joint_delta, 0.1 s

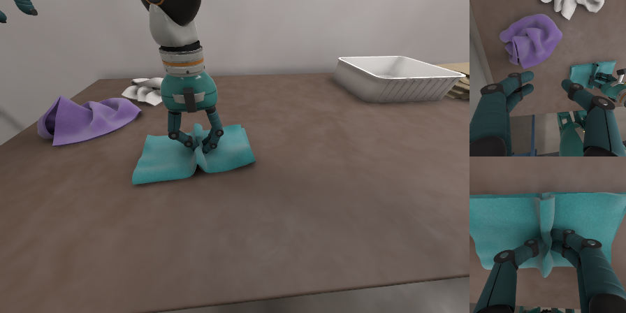R joints 103 15 -108 72 -73 58 -29, 451 58 21, -1 1 -100, 18 -98 -1, 4, tips 0 -10 143, 12 11 145, -12 10 145. L joints 116 68 -117 75 -52 73 -72, 534 327 237, 0 -14 -99, 1 -99 14, 44, tips 0 31 146, 12 -30 147, -12 -31 147. Torso joints 484. Base. Head -3 45. Camera 189 -4 242, 71 -4 -71, -5 -100 0

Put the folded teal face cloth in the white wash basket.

R503503501504502502500496t500516493i500485494m500486494 L501500500500500500500501t500499500i500501500m500500500 B500500500
